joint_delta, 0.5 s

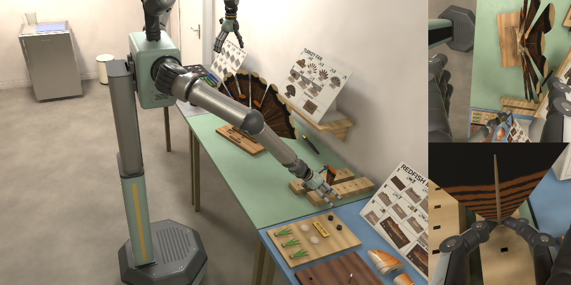R joints 68 40 -128 52 3 -13 -150, 744 -457 59, 74 -9 -67, -9 -100 3, 6, tips 0 -13 145, 23 100 132, 0 11 147, -23 102 129. L joints 151 30 -128 105 -76 48 -17, 480 199 563, 0 0 -100, 99 16 0, 126, tips 0 76 145, 23 -74 147, 0 -74 147, -23 -74 147. Torso joints 939. Base. Camera -165 -1463 1120, 27 79 -54, 95 -31 1

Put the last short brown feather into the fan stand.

R499500500499501501500494t500506498i500497502m500492496r500495505 B500500500
